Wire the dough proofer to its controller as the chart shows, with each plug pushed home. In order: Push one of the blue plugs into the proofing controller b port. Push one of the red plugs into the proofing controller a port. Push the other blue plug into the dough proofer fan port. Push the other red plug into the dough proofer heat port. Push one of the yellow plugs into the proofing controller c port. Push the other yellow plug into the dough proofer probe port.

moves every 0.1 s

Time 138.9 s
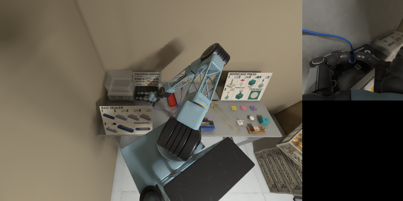C557 R489766417443580520420441506008t500482657i530629653m500513659r470618662e589613392 E468557

R500499505
hold
R500499505
R500500504
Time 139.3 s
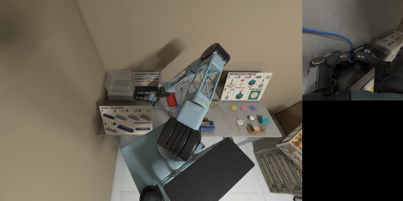C557 R489766418443580520420441506008t500482657i530629653m500513659r470618662e589613392 E468557

hold
R500500505
hold
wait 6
R500501502i500498502r500505496
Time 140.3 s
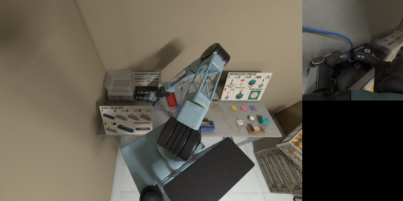C557 R489766419443580520420441506008t500482657i530629653m500513659r470618662e589613392 E468557

hold
R500501501
R501500500i500498501
hold
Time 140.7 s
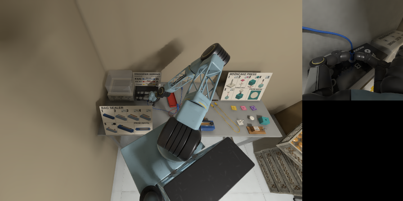C557 R489766418443580520420441506008t500482657i530626655m500513659r470623659e589613392 E468557

hold
hold
hold
hold
Rt500506506i500498502m500494501
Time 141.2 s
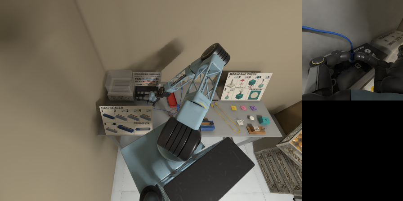C557 R489766418443580520420441506008t500482657i530626655m500513659r470623659e589613392 E468557

hold
hold
Rt500505501i500500501m500492498
Rt500505500
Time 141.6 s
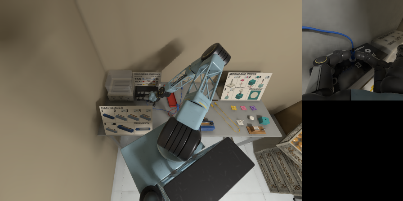C557 R489766418443580520419441506007t500484663i530625657m500515663r470623659e589613392 E468557

Ri500502499m500491498
Rt500505499
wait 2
R498501501
R499500501
